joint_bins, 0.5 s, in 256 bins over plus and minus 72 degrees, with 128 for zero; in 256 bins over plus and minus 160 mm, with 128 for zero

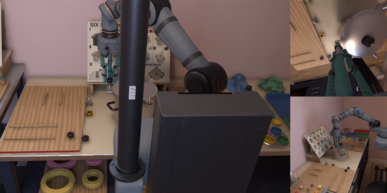R joints 33 -71 49 65 -22 78 -13, 559 206 210, 0 0 -100, 49 -87 0, 28. Torso joints 809. Base. Camera -600 219 864, 83 -12 -54, -11 -99 7

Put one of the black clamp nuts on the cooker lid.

128 128 129 128 128 127 129 47 128 128 128 128
